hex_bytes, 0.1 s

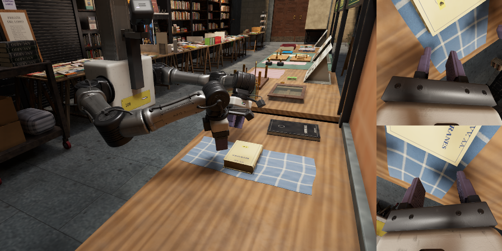R 96 377 734, 12 97 22, 8 21 -97, 63. L 172 383 876, -22 91 -36, -84 -36 -40, 31. Camera 472, -1 40 92, 100 3 0

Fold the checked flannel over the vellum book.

7B67D58097EA7D07576587C88367FA8437A48AD9CF
